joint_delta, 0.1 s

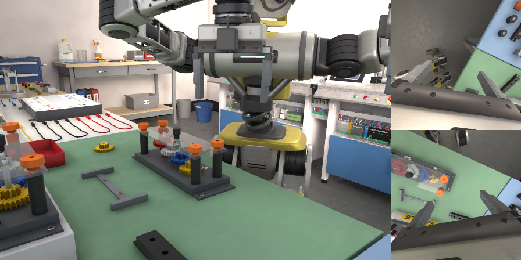R joints 108 12 -83 88 -73 101 -101, 405 9 201, 0 0 -100, 0 100 0, 110. L joints 126 68 -96 116 115 -108 -62, 341 290 222, 0 0 -100, 92 -40 0, 110. Torso joints 305. Base. Camera 965 144 285, -91 -33 -26, -34 94 0

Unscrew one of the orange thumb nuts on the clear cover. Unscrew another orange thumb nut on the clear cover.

R501501501503500500502500 L501502501502501500501500 B510500499
